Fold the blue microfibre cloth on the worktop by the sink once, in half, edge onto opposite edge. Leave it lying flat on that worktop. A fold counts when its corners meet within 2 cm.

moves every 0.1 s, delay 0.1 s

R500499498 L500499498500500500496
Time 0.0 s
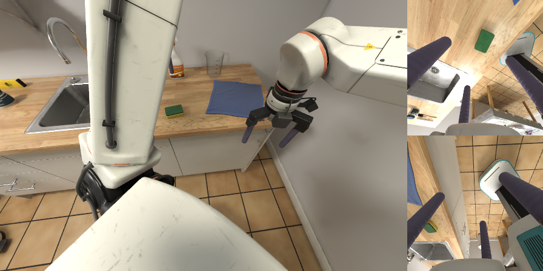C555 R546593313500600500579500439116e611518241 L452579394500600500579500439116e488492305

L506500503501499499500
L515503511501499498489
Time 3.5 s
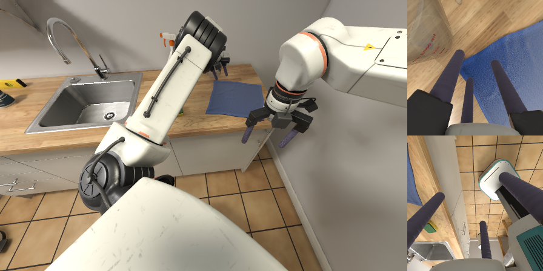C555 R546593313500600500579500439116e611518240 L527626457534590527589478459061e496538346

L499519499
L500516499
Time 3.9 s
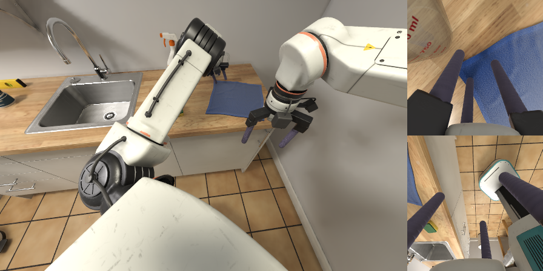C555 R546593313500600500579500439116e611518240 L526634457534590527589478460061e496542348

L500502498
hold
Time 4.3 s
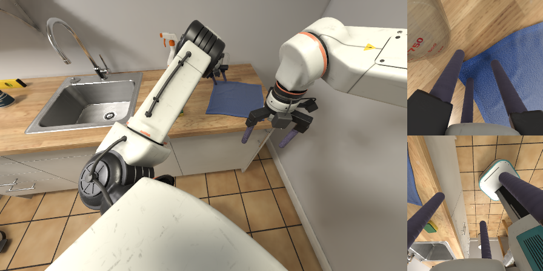C555 R546593313500600500579500439116e611518240 L526637457535590527589478460061e496542348

hold
L500500498
L500501498
L500502498
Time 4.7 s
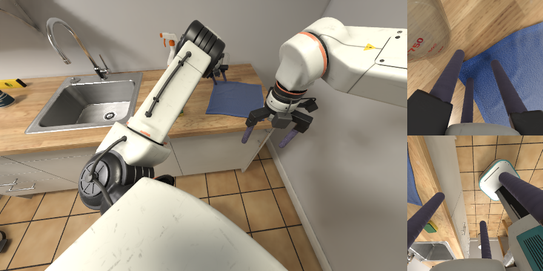C555 R546593313500600500579500439116e611518240 L526637457535590527589478460061e496542348

L500503499
hold
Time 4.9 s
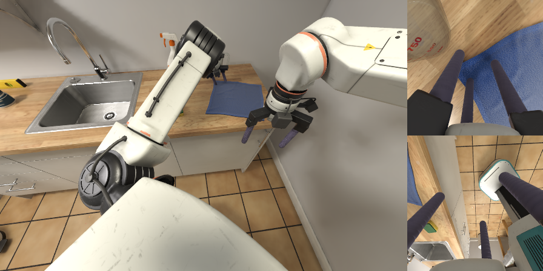C555 R546593313500600500579500439116e611518240 L527637457535590528589478460060e496543348

hold
hold
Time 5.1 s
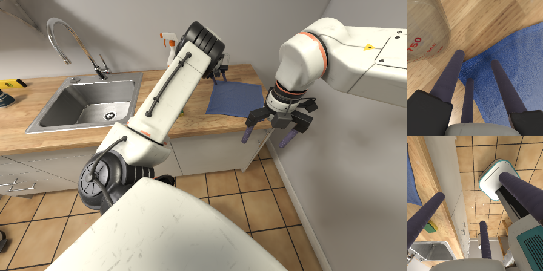C555 R546593313500600500579500439116e611518241 L527637458535590528589478460060e496543349

L500503498500500500490
L500503496
L501504494500500500490
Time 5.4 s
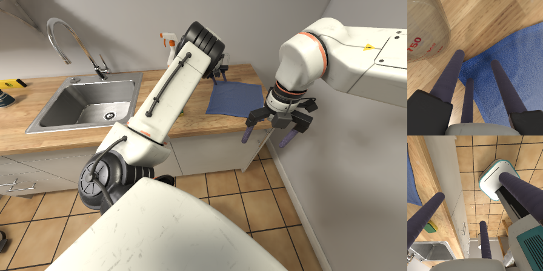C555 R546593313500600500579500439116e611518241 L527637458535590528589478460060e496543349

L501504493500500500490
L501503493500500500490
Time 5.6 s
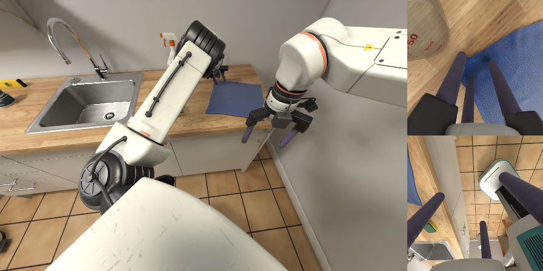C555 R546593313500600500579500439116e611518241 L527637457535590528589478460050e496542348

L501503493499500500490
L501503493499500500490
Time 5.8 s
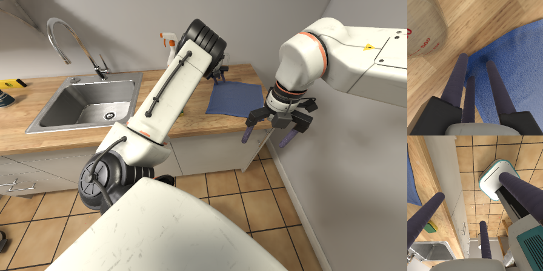C555 R546593313500600500579500439116e611518241 L527638456535590528589478460040e497541347

L501503492500500500490
L501503492500500500490
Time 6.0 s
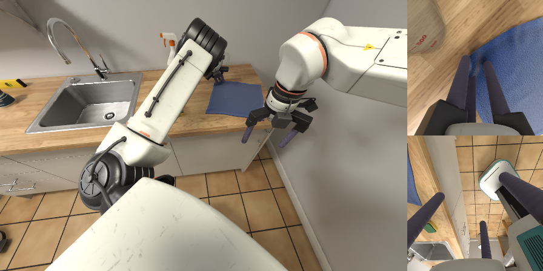C555 R546593313500600500579500439116e611518241 L527638455535590527589478460030e497541347

L501503492500500500490
L501503493500500500490
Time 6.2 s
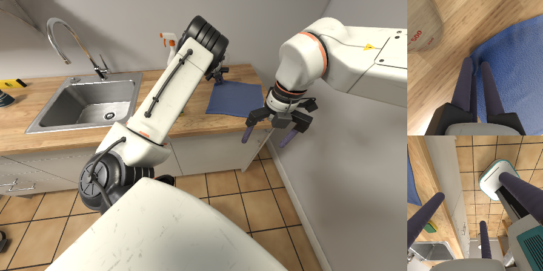C555 R546593313500600500579500439116e611518241 L527638454535590528589478460020e498540346

L501503494499500500491
L501503495499500500495
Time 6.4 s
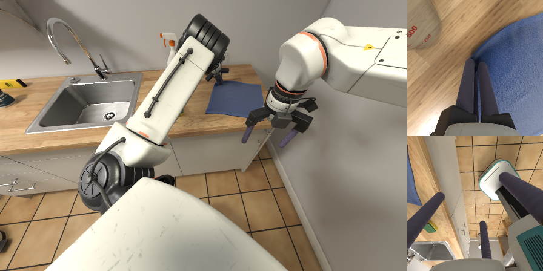C555 R546593313500600500579500439116e611518241 L527639453535589528589478460011e498539346

L501503496500500501495
L501503496500500501495
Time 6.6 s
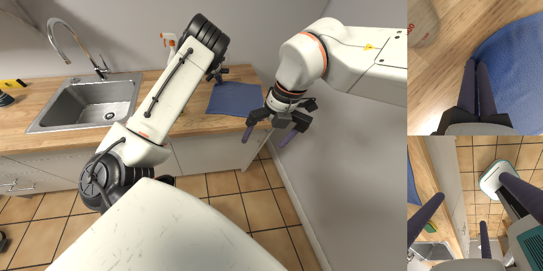C555 R546593313500600500579500439116e611518241 L527639452535590528589478460009e498539345

L501503496499500500495
hold
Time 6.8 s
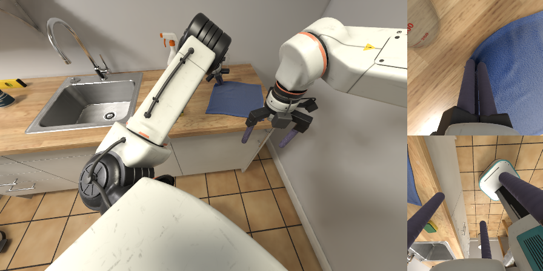C555 R546593313500600500579500439116e611518241 L528639452534590528589479460009e499538345

hold
L502495495500502501500
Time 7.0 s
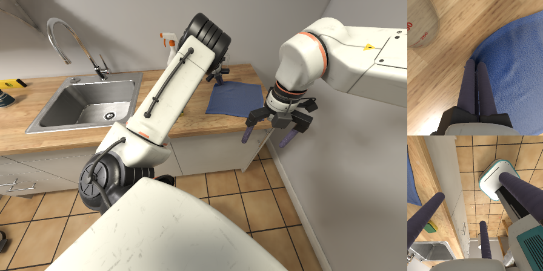C555 R546593313500600500579500439116e611518241 L528639452534590528589478461009e498538345

L505487492500504501500
L507479490500508502500
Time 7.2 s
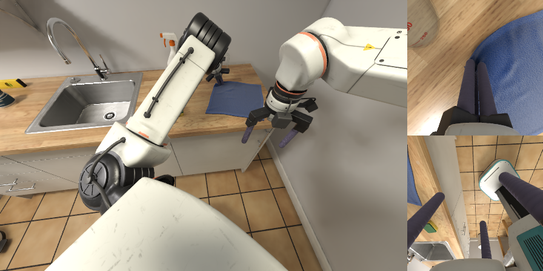C555 R546593313500600500579500439116e611518240 L528638451534590528589478460009e499538344

L505475488500512504500
L504474486500515505500
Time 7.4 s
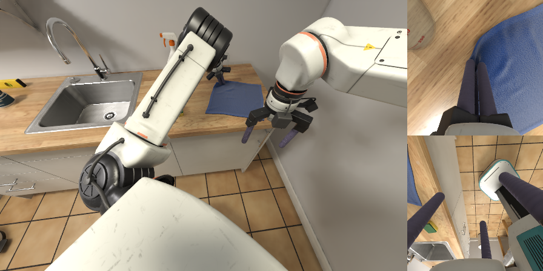C555 R546593313500600500579500439116e611518240 L529634449535590526587480455009e499535343

L503474485501516505500
L502475483501516505500e502491493
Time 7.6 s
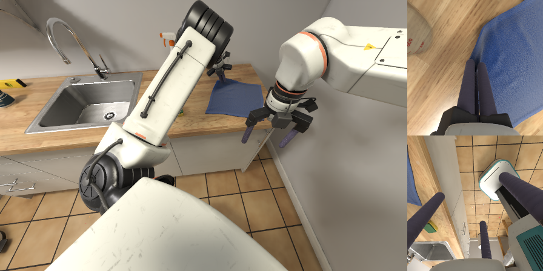C555 R546593313500600500579500439116e611518240 L530629447534591522582483445009e498532342

L500476481500516505500e503491492
L498478479500516506500
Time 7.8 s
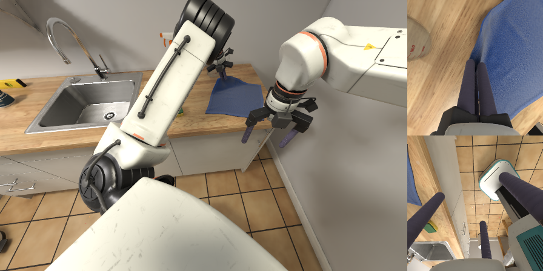C555 R546592313500600500579500439116e611518240 L531623443533593519575487435009e499528339

L496480478500516506500
L494483477500516505500
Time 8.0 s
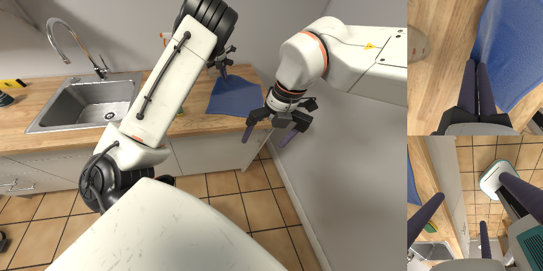C555 R546592313500600500579500439116e611518240 L530619439531594515567490427009e499525337

L492485476500516505500
L491488474500516505500
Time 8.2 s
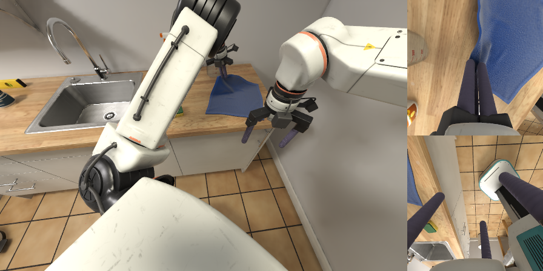C555 R546593313500600500579500439116e611518240 L529615434529595512558493419009e499521334

L491491473500517505500
L490496472500517505500e504491487
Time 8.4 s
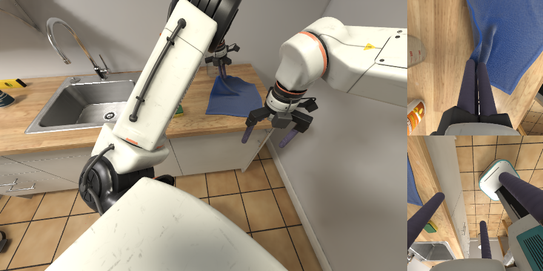C555 R546593313500600500579500439116e611518240 L527612429526596509548495412009e499517331

L489499471501516506500
L490502471501515506500
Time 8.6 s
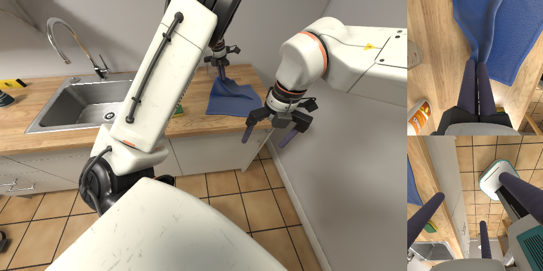C555 R546593313500600500579500439116e611518241 L525612423524597506536497407009e499514328

L491504473500514505500
L492505478500512504500
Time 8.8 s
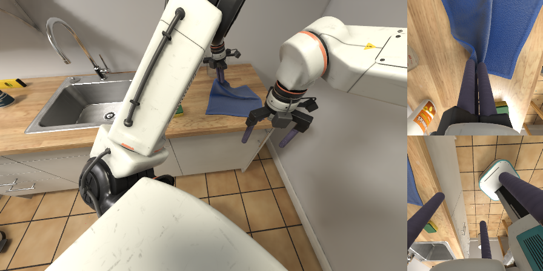C555 R546592313500600500579500439116e611518240 L523612417520598505525499403009e500511323

L494505484500509503500
L497503491500505502500
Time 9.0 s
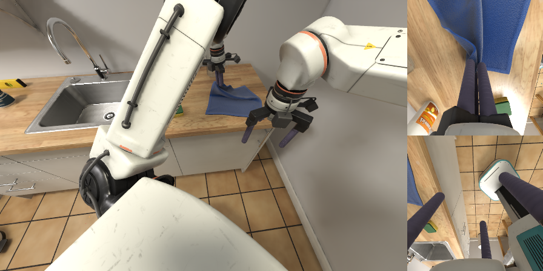C555 R546592313500600500579500439116e611518241 L521614412518598503516500401009e501509321

L499500496
hold
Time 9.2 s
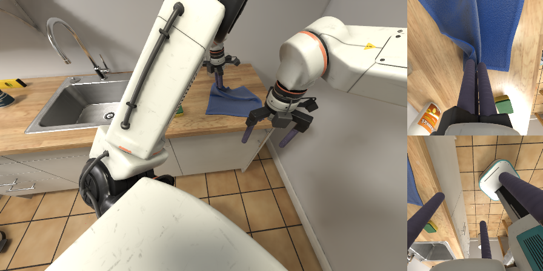C555 R546592313500600500579500439116e611518241 L520615410516599502512500401009e501509320

hold
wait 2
L499499498500501500500
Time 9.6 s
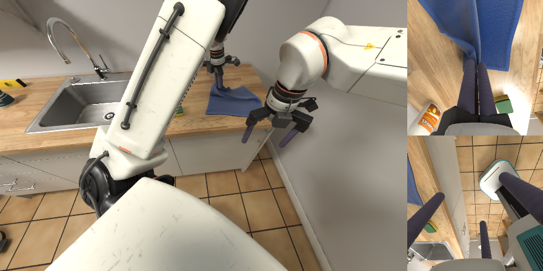C555 R546592313500600500579500439116e611518241 L520614410516599502512500401009e501509320

L497502492500504501500
L494506485500508502500e506501495
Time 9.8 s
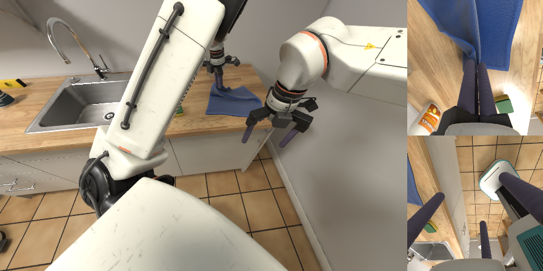C555 R546592313500600500579500439116e611518241 L520615410516599502510500401009e501509320

L492510480501512504500
L492513477501514505500
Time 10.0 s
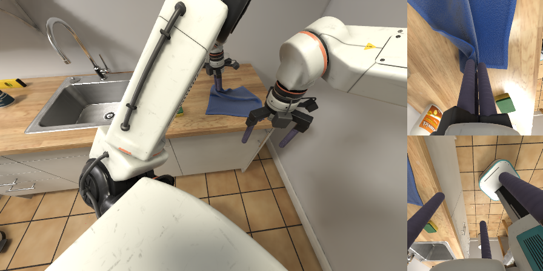C555 R546592313500600500579500439116e611518240 L518617406514599501503500400009e502508318

L492515477500515505500
L492518479500515505500
